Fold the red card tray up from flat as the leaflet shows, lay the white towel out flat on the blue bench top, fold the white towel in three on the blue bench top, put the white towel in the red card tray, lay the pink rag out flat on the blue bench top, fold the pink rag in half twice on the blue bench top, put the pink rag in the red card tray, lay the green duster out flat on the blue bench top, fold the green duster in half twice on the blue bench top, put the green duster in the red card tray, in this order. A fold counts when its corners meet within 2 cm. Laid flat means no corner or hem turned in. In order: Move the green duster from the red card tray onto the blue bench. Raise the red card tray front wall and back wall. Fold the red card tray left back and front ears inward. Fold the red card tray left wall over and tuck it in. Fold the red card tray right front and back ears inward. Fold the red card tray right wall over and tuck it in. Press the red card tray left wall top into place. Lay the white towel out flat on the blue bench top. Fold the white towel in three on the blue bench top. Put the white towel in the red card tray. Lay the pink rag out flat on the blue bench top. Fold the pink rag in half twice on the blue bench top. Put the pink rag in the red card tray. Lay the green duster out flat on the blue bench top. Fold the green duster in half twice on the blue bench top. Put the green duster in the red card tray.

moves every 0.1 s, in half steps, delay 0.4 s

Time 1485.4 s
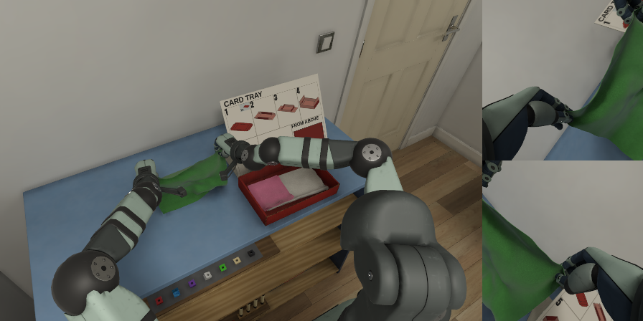C545 R485681430474589538450454573000t512541601i517548605m503544604r489541602e576628377 L437681404485589542528545415000t512463605i519455606m504459606r489461602e444619298

R534558438495500497500 L536564437496500499500
R530558439495500497500 L537564441496500499500
R530560439 L535562442495500497500
R529560443497500497500 L530560441493500498500
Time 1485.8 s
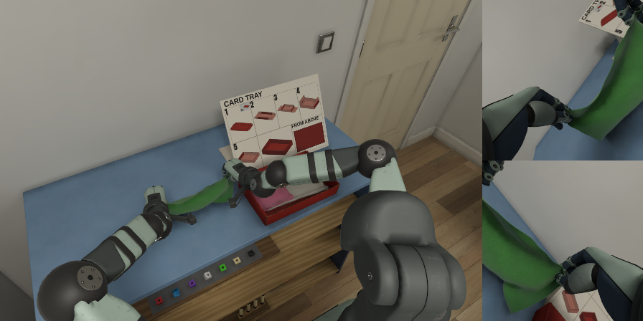C545 R492696416476591535449457575000t512541601i517548605m503544604r489541602e579631379 L444695390486591540529542414000t512463605i519455606m504459606r489461602e440620295

R528556448495500497500 L526556440
R527552452495500497500 L523552445496500499500e484530504
R525542459497500497500 L520542456496500499500
R515522476 L512524474
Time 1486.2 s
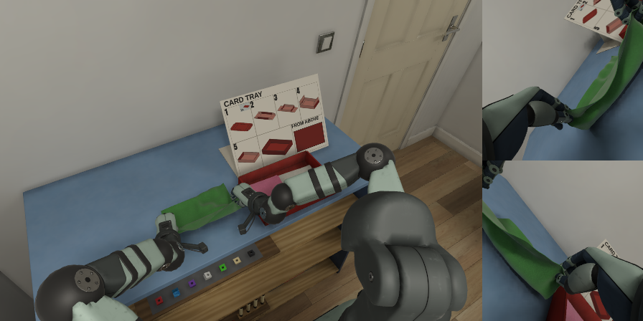C545 R499709403478592533448460576000t512541601i517548605m503544604r489541602e578636380 L451710377488592537530539413000t512463605i519455606m504459606r489461602e439623296

R506506490 L506508490
L501500498
hold
R501498498
